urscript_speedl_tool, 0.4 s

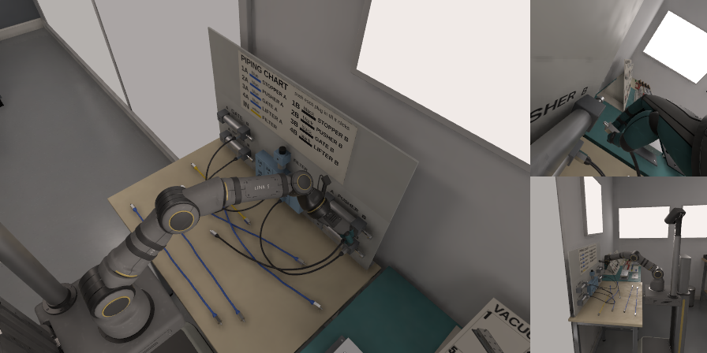R 229 869 533, 36 93 3, 60 -21 -77, 8, tips 10 29 104, 14 49 105, 3 50 105. Base. Camera 1058, 0 75 66, 100 -1 0

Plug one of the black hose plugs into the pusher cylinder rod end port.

speedl(in_tool([0.007, 0.000, 0.003, 0.00, 0.00, 0.00]), a=5)
rq_move(255)
set_thumb([-0.003, -0.021, 0.012])
set_index([0.000, 0.012, 0.005])
set_middle([-0.001, 0.005, 0.003])
set_base([0.000, 0.000, 0.000])
